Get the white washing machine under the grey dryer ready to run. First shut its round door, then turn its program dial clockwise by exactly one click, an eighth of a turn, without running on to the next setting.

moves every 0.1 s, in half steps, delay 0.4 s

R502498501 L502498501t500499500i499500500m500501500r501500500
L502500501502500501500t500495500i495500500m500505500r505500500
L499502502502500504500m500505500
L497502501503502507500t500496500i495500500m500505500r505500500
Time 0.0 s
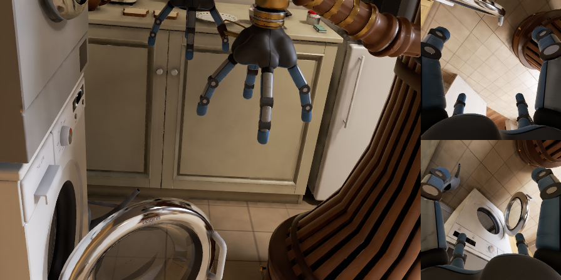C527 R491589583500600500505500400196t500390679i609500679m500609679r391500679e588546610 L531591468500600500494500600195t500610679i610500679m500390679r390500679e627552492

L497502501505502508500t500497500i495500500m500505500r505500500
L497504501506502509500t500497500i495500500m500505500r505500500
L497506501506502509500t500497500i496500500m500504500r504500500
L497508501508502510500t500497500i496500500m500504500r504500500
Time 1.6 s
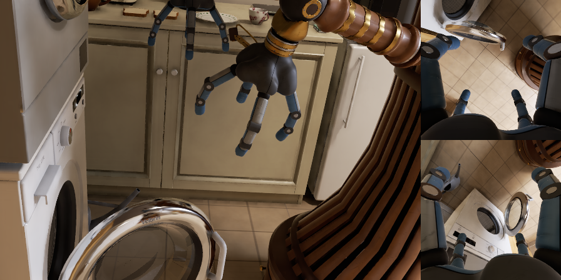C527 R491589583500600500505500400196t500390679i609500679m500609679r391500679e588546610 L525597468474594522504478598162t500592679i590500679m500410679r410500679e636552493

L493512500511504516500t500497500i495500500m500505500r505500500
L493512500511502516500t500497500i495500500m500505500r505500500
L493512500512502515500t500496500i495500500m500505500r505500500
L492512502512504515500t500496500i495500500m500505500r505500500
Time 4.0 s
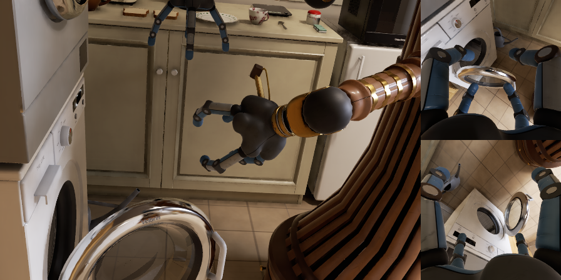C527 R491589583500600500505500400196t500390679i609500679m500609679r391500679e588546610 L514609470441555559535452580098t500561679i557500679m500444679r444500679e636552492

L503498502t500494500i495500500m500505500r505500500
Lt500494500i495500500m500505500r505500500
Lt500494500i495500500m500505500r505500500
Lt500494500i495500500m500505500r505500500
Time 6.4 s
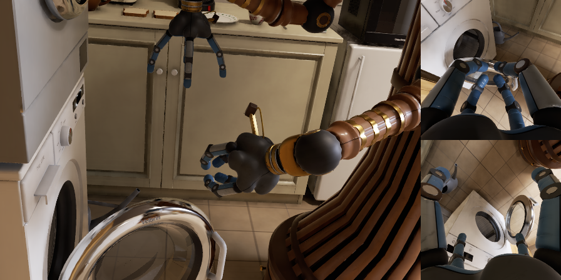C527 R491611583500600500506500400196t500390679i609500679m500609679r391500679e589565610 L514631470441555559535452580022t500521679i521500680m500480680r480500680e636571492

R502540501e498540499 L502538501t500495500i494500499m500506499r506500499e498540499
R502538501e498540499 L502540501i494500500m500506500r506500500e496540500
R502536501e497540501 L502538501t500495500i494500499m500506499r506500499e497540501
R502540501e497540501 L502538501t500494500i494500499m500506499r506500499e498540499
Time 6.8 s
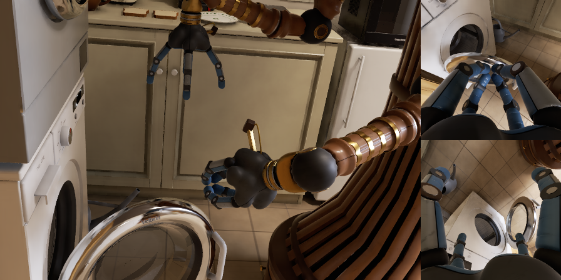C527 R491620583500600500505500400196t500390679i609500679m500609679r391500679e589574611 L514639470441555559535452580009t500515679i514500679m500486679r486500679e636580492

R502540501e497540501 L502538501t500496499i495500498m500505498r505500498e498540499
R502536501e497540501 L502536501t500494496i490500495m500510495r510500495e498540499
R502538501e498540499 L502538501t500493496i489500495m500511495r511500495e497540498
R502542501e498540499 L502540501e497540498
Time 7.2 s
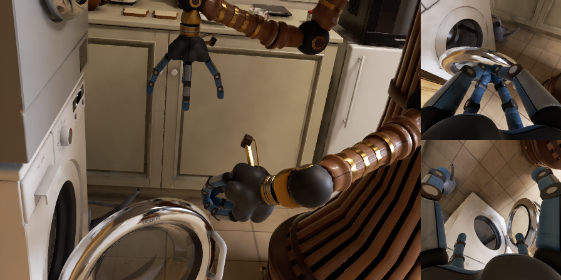C527 R491628583500600500505500400196t500390679i609500679m500609679r391500679e589582610 L514648470441555559535452580004t500512680i512500681m500488681r488500681e636589492

R502538501e497540501 L500538500r510500495e497540498
R501536503e497540501 L500536500e498540499
R502540501e498540499 L502538501t500494497i490501495e497540501
R502540501e498540499 L502538501i491501495m501510495r509501495e497540501
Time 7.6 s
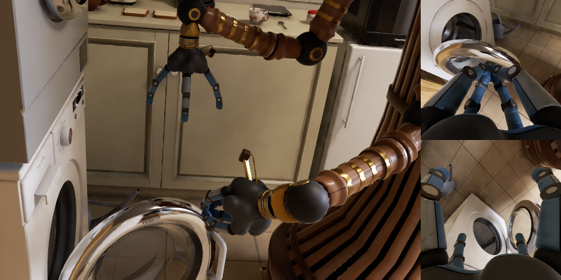C527 R492637583500600500505500400196t500390679i609500679m500609679r391500679e589591610 L514657470441555559535452580003t500511680i511500681m500489681r489500681e636598492

R502538501e497540501 L502538501m501509495e498540499
R502538501e497540501 L502540501e498540499
R502538501e497540501 L502540501t500494496e498540499
R502538501e497540501 L502538501e498540499
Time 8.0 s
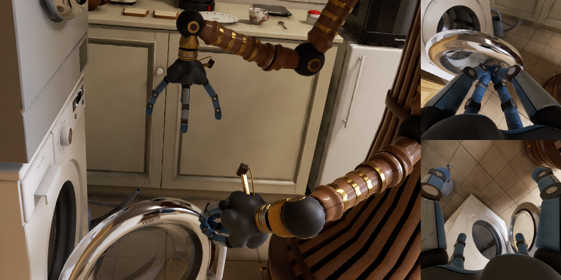C527 R491646583500600500506500400196t500390679i609500679m500609679r391500679e589600610 L514666470441555559535452580003t500511681i511500681m500489682r489500681e636606492

R502536501e497540501 L502534501t500495496r508500495e498540499
R502530501e496538500 L502530501m500508495e500540500
R502522501e494532499 L502522501i492501495e500534500
R502512501e496520500 L502512501e498520499
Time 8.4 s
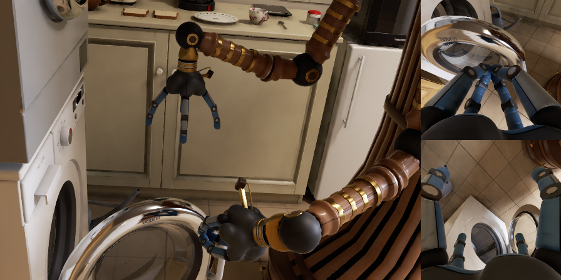C527 R491655583500600500505500400196t500390679i609500679m500609679r391500679e589609610 L514675470441555559535452580003t500512680i511501681m500489681r489500681e636615492

R502504501 L500504500
hold
Lr508500496
Lt500495497m501507496
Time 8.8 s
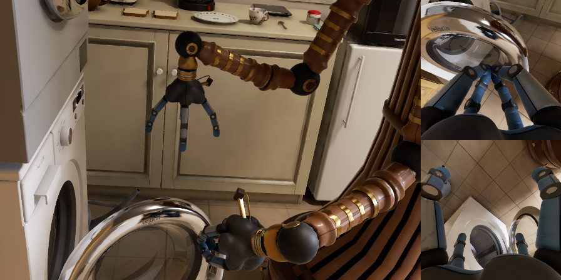C527 R492661583500600500505500400196t500390679i609500679m500609679r391500679e588617610 L514681470441555559535452580003t500512680i511501681m500489681r489501681e636624492

Lr507501496
L501498503i493500496
L500498507
L499500513t500495497
L497500517r507500496
L496498518m500506496
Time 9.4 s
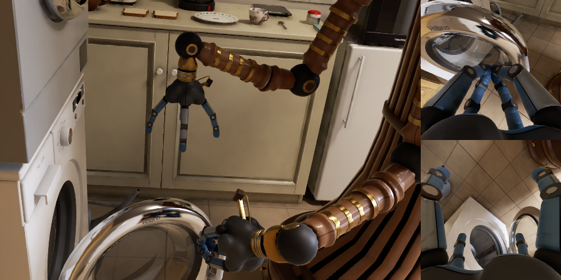C527 R492661583500600500505500400196t500390679i609500679m500609679r391500679e588618610 L514681470441555559535452580003t500512680i511501680m500489680r489501681e636625492

L496498521502500501500
L497500524i493501496
L494498525501498503500t500496497
L491496525r506500496
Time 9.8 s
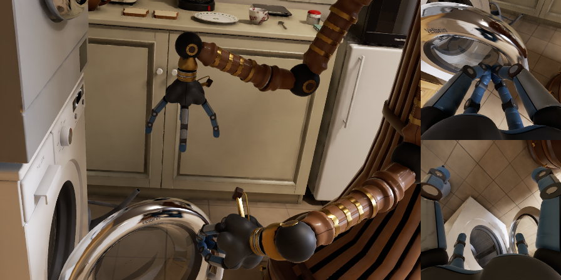C527 R492661583500600500505500400196t500390679i609500679m500609679r391500679e588618610 L513681472441555559536452580003t500512679i511501680m500490680r489501680e637625493

L492498528
L492500528502498501500i494500496
R500500500 L491500530
L488500530
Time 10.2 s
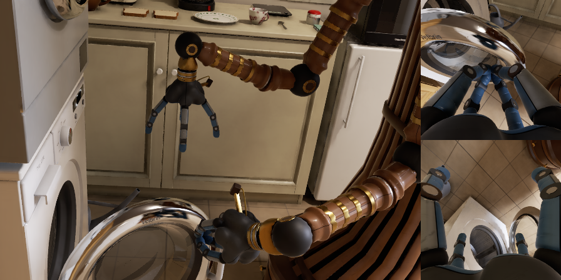C527 R492661583500600500505500400196t500390679i609500679m500609679r391500679e588618610 L512681477440554559535452580004t500512679i511501680m500489680r489501680e639624494

L487498532500498500500t500499499i499500499m500501499r501500499
L486498534502496501500
L485498535501496503500t500499500
L482498536t500499500
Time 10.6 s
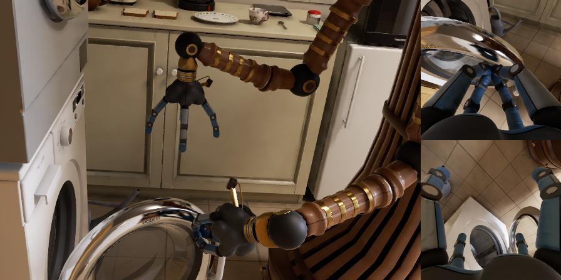C527 R491661583500600500505500400196t500390679i609500679m500609679r391500679e588618610 L510681483439553559535451580004t500513679i511501680m500489680r489501680e640624494

L482498536501496503500
L482500536t500498499
L480500535502496501500i502500499m500498499r498500499
L478498536502494501500
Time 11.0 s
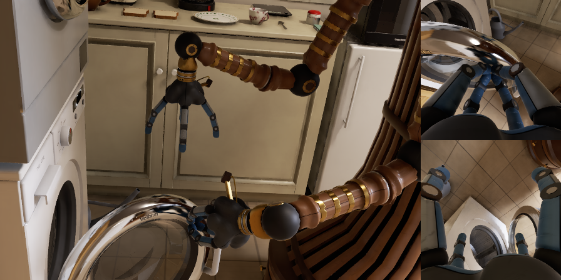C527 R491661583500600500505500400196t500390679i609500679m500609679r391500679e588618610 L506681490438552558533451580005t500513679i512501680m500488680r488501680e642624495

L478498536i502501499
L476498535499494502500i503501500m500498500r497501500
L474498533501494503500t500498500m500498500
L473498535501494503500t500497497i494500496m500507496r507501496
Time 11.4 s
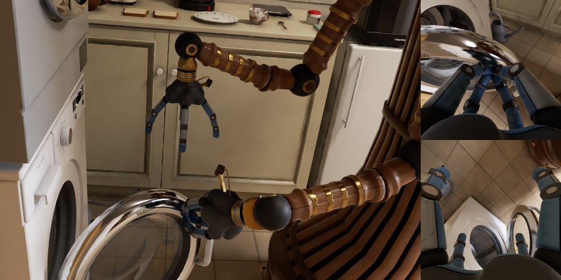C527 R491661583500600500505500400196t500390679i609500679m500609679r391500679e588618610 L502682498436551557532451581005t500513679i512501680m500488680r488501679e642624496

L472498534502494501500t500485489i476500484m500525483r525500483
L472498534502494501500t500475480i462500469m500538469r539500469
L473498532499492502500t500473479i461500467m500538467r540500466
L472498534499492502500t500476483i464500471m500534472r536500471
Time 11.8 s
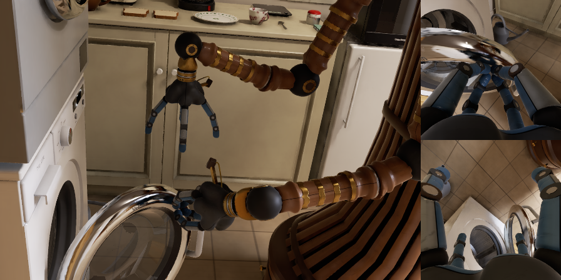C527 R491661583500600500505500400196t500390679i609500679m500609679r391500679e588618610 L496682505433551555529450582007t500512679i515501679m500486679r485501679e641624496

L468498532501492503500t500476482i464500471r537500470
L466498531501492503500t500475481i462500469m500536470r538500468
L466498528502492501500t500474481m500536469r539500468
L468498529502492501500
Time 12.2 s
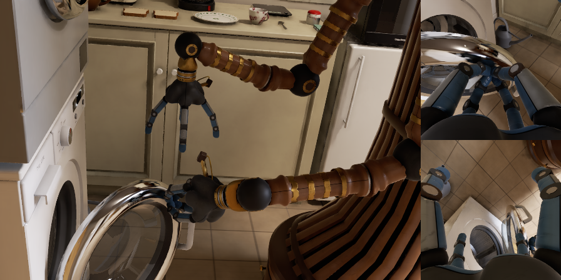C527 R491662583500600500505500400196t500390679i609500679m500609679r391500679e588618610 L489681513430550551525450583000t500508675i511500675m500492675r489501676e639624496

L467498526501492503500
L467498526501492503500t500477482i465500471m500533472r536499470
L465498525499492502500t500482487i472499479m499526479r529499478
L465498525499492502500t500488491i479499486m500519486r521499485
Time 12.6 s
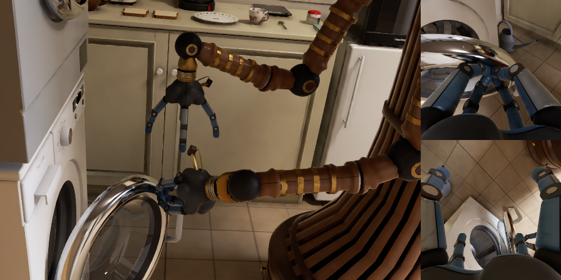C527 R491662583500600500505500400196t500390679i609500679m500609679r391500679e588618610 L481681519427549548521450584000t500508675i510500676m500492675r489500676e634625495

L465496523501492503500t500494496i488498493m500511493r513498492
L466498521502492501500t500500499i497498498m501503498r504498498
L465496518500490500500t500503501i502498501m500497501r498498501
L468498518499490502500r499498500
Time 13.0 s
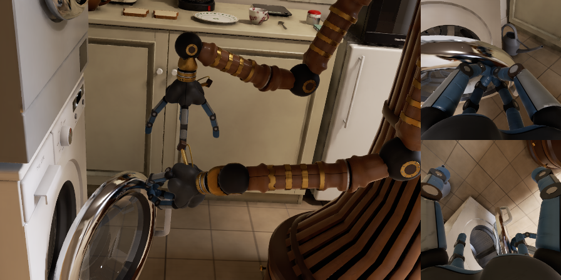C527 R491662583500600500505500400196t500390679i609500679m500609679r391500679e588618610 L473682525424548544517449585000t500508676i511500676m500492675r489500676e629625495

L468498518501492503500
L467500515502492501500t500496497i492499495m500508495r508499495
L465498514500492500500t500484490i476499483m500524483r524499483
L468498513499492502500t500474481i463499469m500537469r537499469
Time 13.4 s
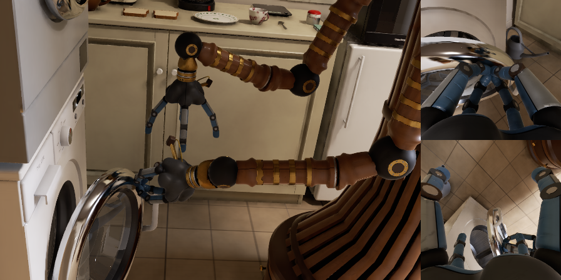C527 R491662583500600500505500400196t500390679i609500679m500609679r391500679e588618610 L465681529421547539512449585002t500510676i513500677m500489676r487500677e623624494

L469496511499492502500t500480486i470499476m500530476r530499476
L471498512500492500500t500487491i478500484m499522484r522499484
L472498511502492501500t500494495i487500491m499514491r514500491
L473498509502492501500t500499499i495501497m499506497r505500497
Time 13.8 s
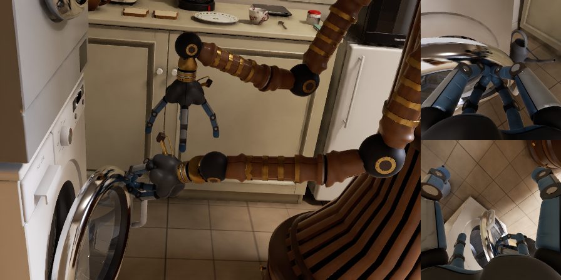C527 R491662583500600500505500400196t500390679i609500679m500609679r391500679e588618610 L457681533418546534507449586000t500509675i511499676m500490675r488499676e615623494

L474498507499494502500t500505502i504501502m500497502r496500502
L475498506499494502500m500496502
L478498505500494500500m500497501r498500501
L481498504500494500500t500496498i494500496m500506496r507500496
